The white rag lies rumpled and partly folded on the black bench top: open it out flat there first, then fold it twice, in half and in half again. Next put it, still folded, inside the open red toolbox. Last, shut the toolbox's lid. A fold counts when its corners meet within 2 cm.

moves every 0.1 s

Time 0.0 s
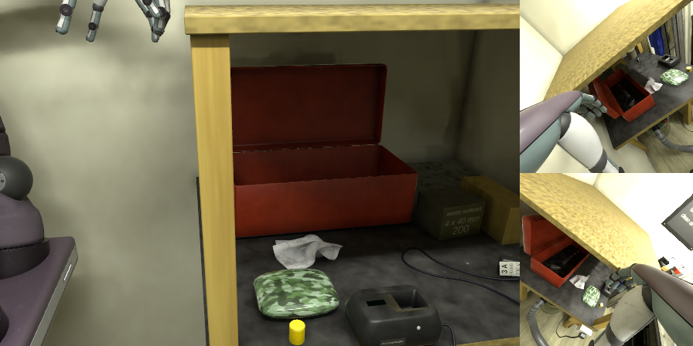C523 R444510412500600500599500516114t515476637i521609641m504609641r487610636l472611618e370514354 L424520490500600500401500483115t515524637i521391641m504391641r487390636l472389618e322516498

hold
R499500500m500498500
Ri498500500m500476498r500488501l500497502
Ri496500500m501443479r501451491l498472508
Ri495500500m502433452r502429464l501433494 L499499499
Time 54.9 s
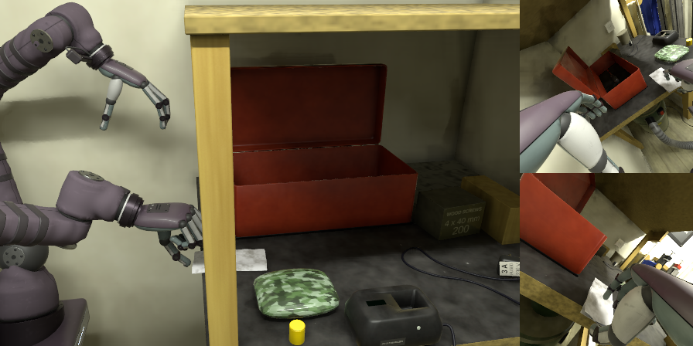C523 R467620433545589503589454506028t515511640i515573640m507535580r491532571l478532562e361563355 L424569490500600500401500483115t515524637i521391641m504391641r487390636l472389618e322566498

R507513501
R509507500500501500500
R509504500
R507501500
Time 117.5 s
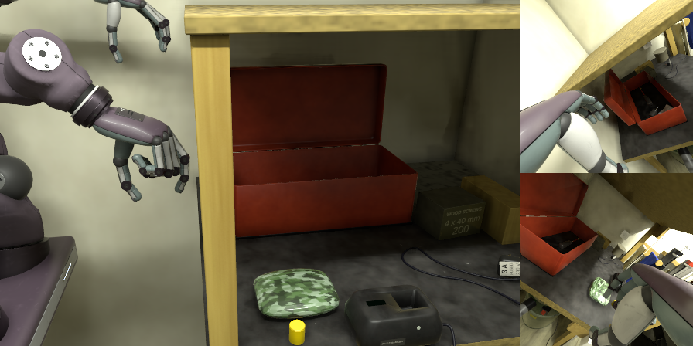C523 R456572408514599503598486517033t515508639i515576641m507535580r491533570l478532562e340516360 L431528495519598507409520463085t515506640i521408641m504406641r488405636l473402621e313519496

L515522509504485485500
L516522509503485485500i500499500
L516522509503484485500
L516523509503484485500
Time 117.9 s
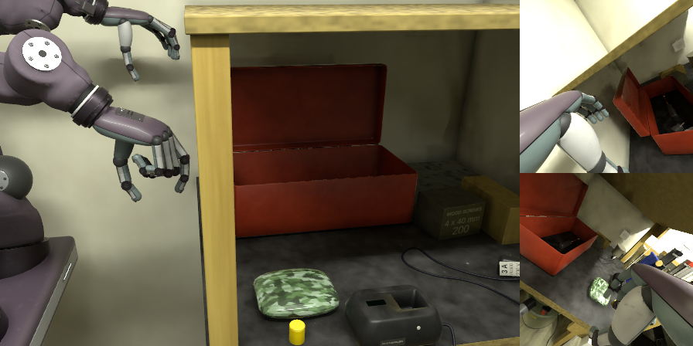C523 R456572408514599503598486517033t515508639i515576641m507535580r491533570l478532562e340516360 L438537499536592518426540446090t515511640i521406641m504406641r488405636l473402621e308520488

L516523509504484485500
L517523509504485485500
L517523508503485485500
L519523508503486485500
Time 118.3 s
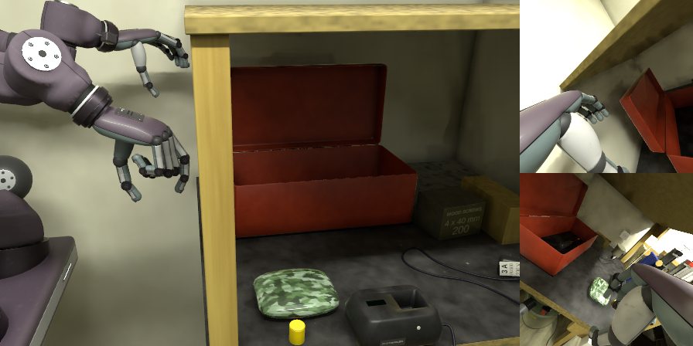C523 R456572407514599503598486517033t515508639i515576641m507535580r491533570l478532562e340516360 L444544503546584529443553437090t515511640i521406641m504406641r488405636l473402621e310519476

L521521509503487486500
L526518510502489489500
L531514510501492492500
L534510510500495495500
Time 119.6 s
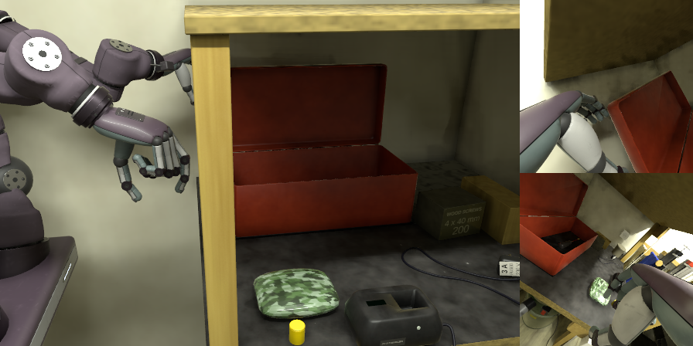C523 R456572407514599503598486517033t515508639i515576641m507535580r491533570l478532562e340516360 L467553511554573542467564431090t515511640i521406641m504406641r488405636l473402621e335511482

L502500500
L506500501e507499503
L511500502
L516501502
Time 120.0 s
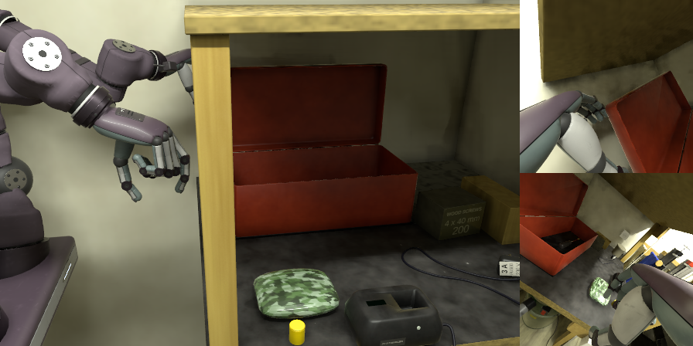C523 R456572407514599503598486517033t515508639i515576641m507535580r491533570l478532562e340516360 L469553511554573542467564431090t515511640i521406641m504406641r488405636l473402621e337510483

L521501502
L524502503
L524501503
L521501503
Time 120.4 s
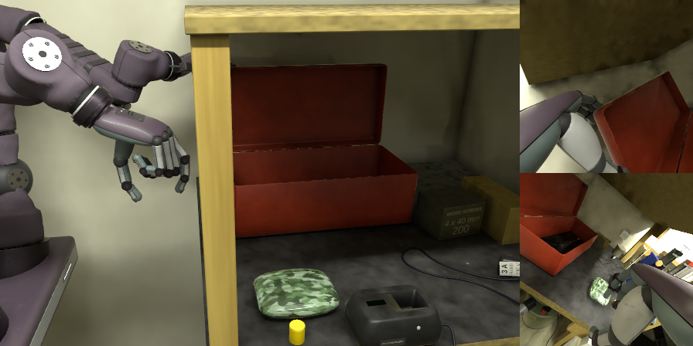C523 R456572407514599503598486517033t515508639i515576641m507535580r491533570l478532562e340516360 L477553512554573542467564431091t515511640i521405641m504406641r488405636l473402621e348512497

L515500502
L510500502e524516538
R499499500 L505500500e514509519
Li501501500e507504507
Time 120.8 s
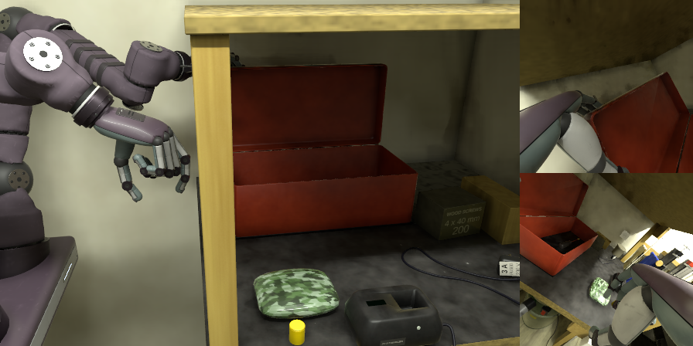C523 R457572408514599503598486517033t515508639i515576641m507535580r491533570l478532562e340516360 L481554513554573541467564431091t515511640i521405641m504406641r488405636l473402621e357517512

L500500499501500500500
hold
Li500501500
L499499499500500500500e499499497
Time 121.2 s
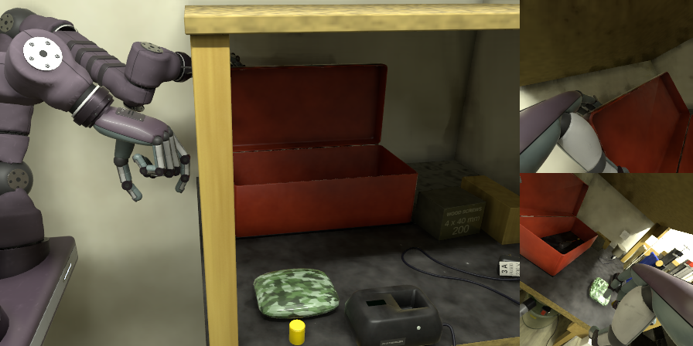C523 R456572408514599503598486517033t515508639i515576641m507535580r491533570l478532562e340516360 L482554513554573542467564431090t515511640i521405641m504406641r488405636l473402621e358518513

Le497497493
L499499499e496495490
Le496495490
hold
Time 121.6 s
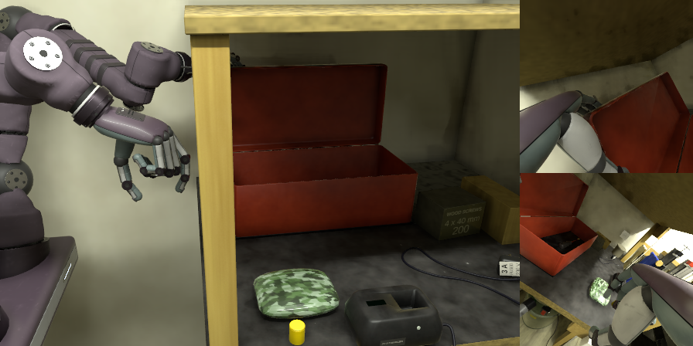C523 R456572408514599503598486517033t515508639i515576641m507535580r491533570l478532562e340516360 L482554513554573542467564431090t515511640i521406640m504406641r488405636l473402621e357516510

Le498497493
hold
hold
hold
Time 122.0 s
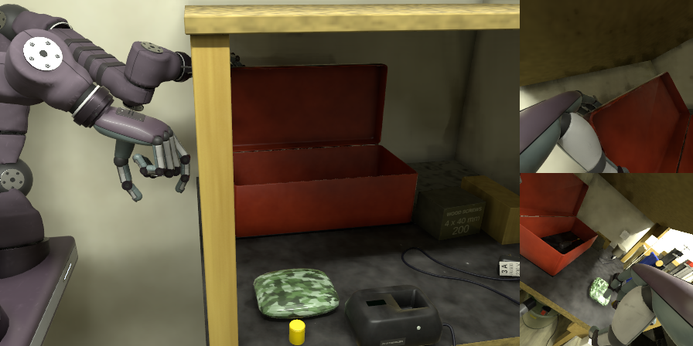C523 R456572408514599503598486517033t515508639i515576641m507535580r491533570l478532562e340516360 L482554513554573542467564431090t515511640i521406640m504406641r488405636l473402621e356515508

hold
L500498495501501500500
L501497490501502500500
L502496481503504500500
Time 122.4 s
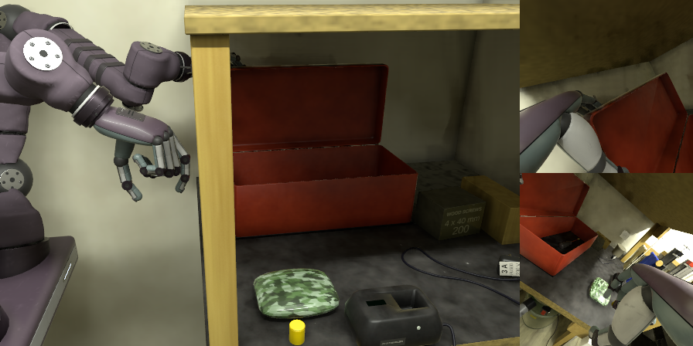C523 R456572408514599503598486517033t515508639i515576641m507535580r491533570l478532562e340516360 L482553511555573542466565432090t515511640i521406640m504406641r488405636l473402621e357516509

L504496475504506500500
L505496466505508500500
L507498461506510500500
L507501458507510500500
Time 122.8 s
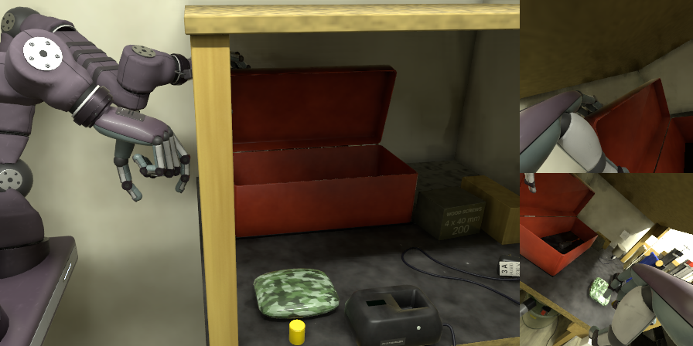C523 R456572408514599503598486517033t515508639i515576641m507535580r491533570l478532562e340516360 L485552499559570541460569440090t515511640i521406641m504406641r488405636l473402621e361517511

L507505458507511500500
L507509459507510500500
L506512460506510500500
L506517461506510500500
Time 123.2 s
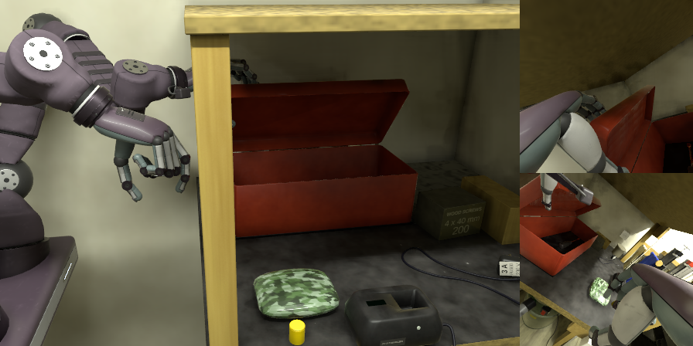C523 R457572408514599503598486517033t515508639i515576641m507535580r491533570l478532562e340516360 L488555484564567539453574452090t515511640i521406641m504406641r488405636l473402621e371520514

L505520463506510500500i500499500
L505523467506509500500
L504524470505509500500
L503524474504508500500
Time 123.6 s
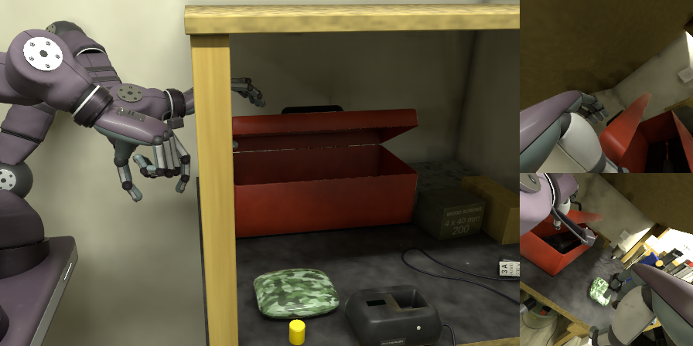C523 R457572408514599503598486517033t515508639i515576641m507535580r491533570l478532562e340516360 L490564472568564536447577463091t515511640i521405641m504406641r488405636l473402621e381525515

L502523478504507500500t500499500e524514502
L502521482504506500500
L502521486503505500500
L501518489503505500500
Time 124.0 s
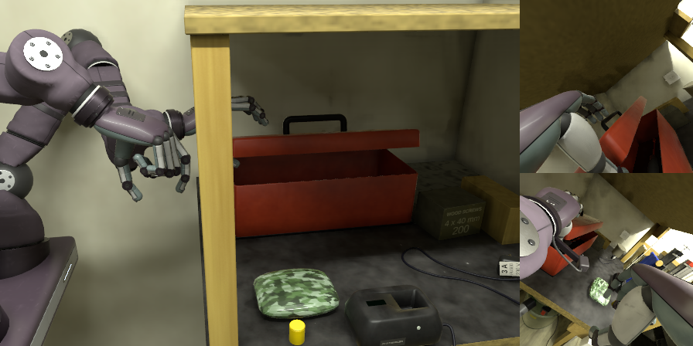C523 R457572408514599503598486517033t515508639i515576641m507535580r491533570l478532562e340516360 L491572465571562534445578471091t514511639i521405641m504406641r488405636l473402621e389529516

L500516490502504500500
L500512494502503500500
L500508496
L499504498
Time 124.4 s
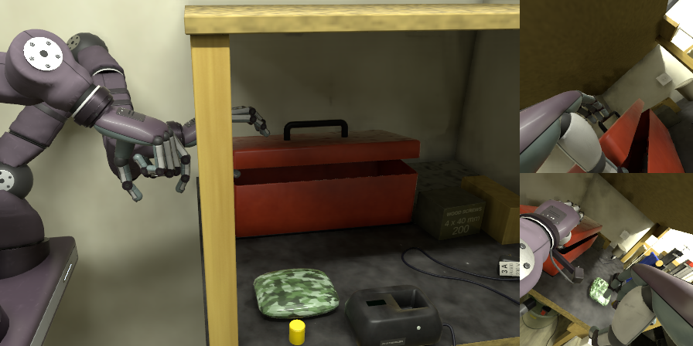C523 R457572408514599503598486517033t515508639i515576641m507535580r491533570l478532562e340516360 L492577463572561533444579475091t514511639i521405641m504406641r488405636l473402621e393531516

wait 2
Lt501499500
hold
Lt502499501
L498498499
L496498499
L494498499
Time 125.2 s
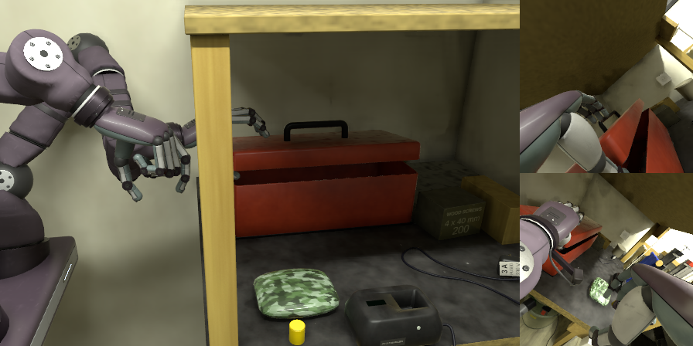C523 R457572408514599503598486517033t515508639i515576641m507535580r491533570l478532562e340516360 L491577463572561533444579475092t515512640i521405641m504406641r488405636l473402621e393532515

L492499499t501497500
L490499499
L488498498499501500500
L485495499
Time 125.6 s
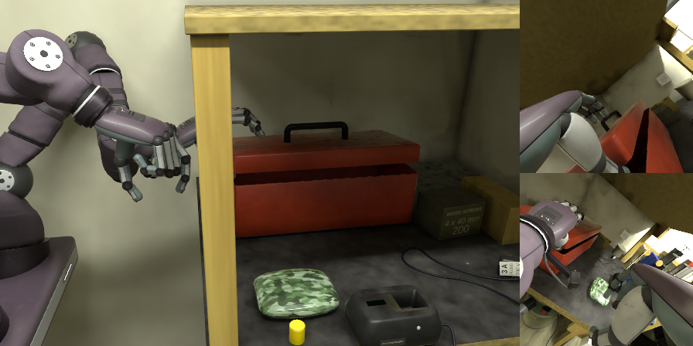C523 R457572408514599503598486517033t515508639i515576641m507535580r491533570l478532562e340516360 L489577462572561533444579475090t516510640i521405641m504406641r488405636l473402621e391530515

L483491500
L480486502500500501500t499499500
L478482503500500502500t499500500
L477476506499501504500t499501500
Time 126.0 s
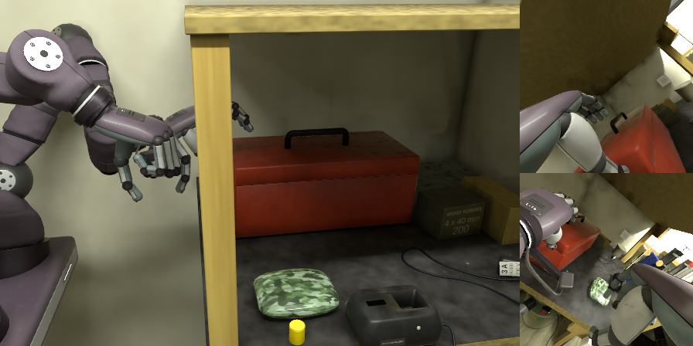C523 R457572408514599503598486517033t515508639i515576641m507535580r491533570l478532562e340516360 L482573463572562532443578475089t516509640i521405641m504406641r488405636l473402621e382525515

L477472508497502506500
L480473508497502508500
L483478507497502509500
L487481506497502509500
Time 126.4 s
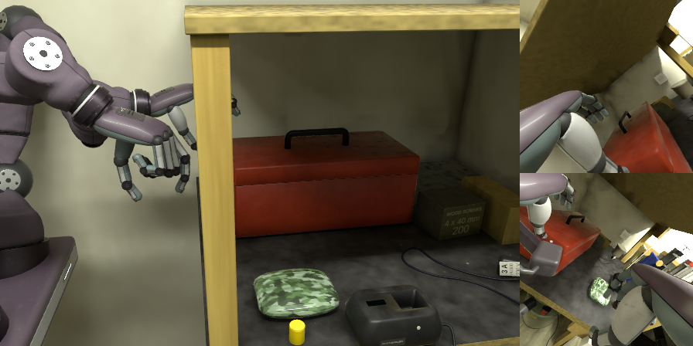C523 R456572408514599503598486517033t515508639i515576641m507535580r491533570l478532562e340516360 L475564466566569528436572473090t515510640i521405641m504406641r488405636l473402621e356515506

L488480507497503509500
L487477508496503510500
L486475509495504510500
L488479507496503509500
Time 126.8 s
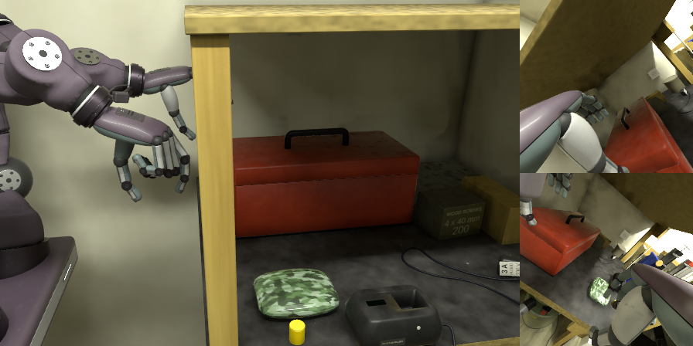C523 R456572407514599503598486517033t515508639i515576641m507535580r491533570l478532562e340516360 L470557468558578522426562473090t515510640i521405641m504406641r488405636l473402621e334512489

L492485505497502506500
L496492503
hold
L500499501500500500500
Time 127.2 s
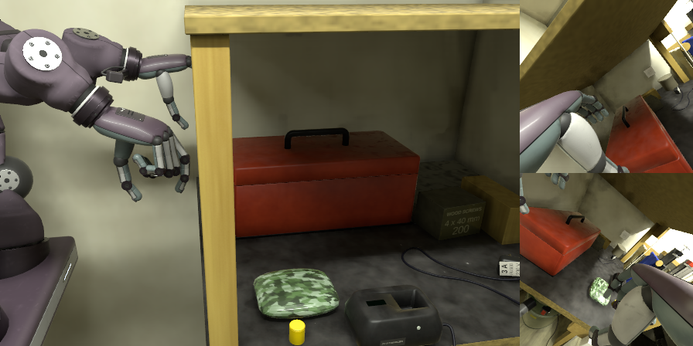C523 R456572408514599503598486517033t515508639i515576641m507535580r491533570l478532562e340516360 L468554469554582519423557473090t515510640i521405641m504406641r488405636l473402621e330512487

L500500500
hold
hold
hold
